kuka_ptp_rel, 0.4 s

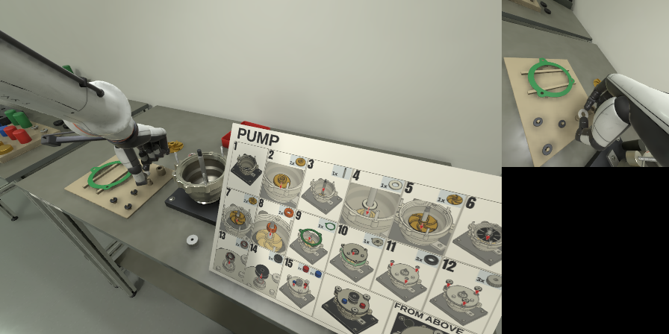R joints -17 5 125 3 16 -13, 567 187 900, 0 0 -100, 94 34 0, 8, tips 24 44 155, 25 85 157, 9 63 94, -15 59 84, -31 58 76. Torso joints 455. Camera 136 -216 1321, 76 17 -63, 18 -98 -5

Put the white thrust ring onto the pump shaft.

PTP_REL {A1 0.44, A2 -4.09, A3 -2.60, A4 -3.49, A5 7.76, A6 -0.68}
GRIP(0.0)
SET_middle({middle_x 0.0, middle_y 0.0, middle_z 1.2})
SET_little({little_x 0.0, little_y 0.2, little_z 1.2})
